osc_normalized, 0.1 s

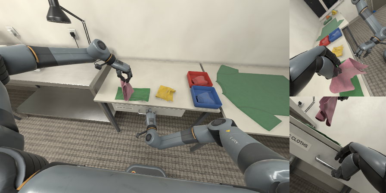R 505 25 745, 64 14 -76, 77 0 64, 31, tips 17 23 124, 26 71 125, 6 70 125, -13 40 66. L 589 179 1011, 0 -1 -100, -20 98 -1, 0, tips 16 -41 123, 24 -56 125, 6 -55 124, -14 -42 56. Base. Head 6 50. Camera 127 8 1422, 64 7 -77, 10 -99 0

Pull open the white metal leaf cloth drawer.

[0.016, 0.003, -0.020, 0.000, 0.000, 0.000, 0.37, 0.000, 0.000, 0.000, -0.001, -0.010, 0.000, 0.000, -0.011, 0.000, 0.000, 0.000, 0.000, 0.000, 0.000, 0.000, 0.000, 0.000, 0.000, 1.00, 0.000, 0.000, 0.000, 0.000, 0.000, 0.000, 0.000, 0.000, 0.000, 0.000, 0.000, 0.000, 0.000, 0.000, 0.000, 0.000, 0.000]
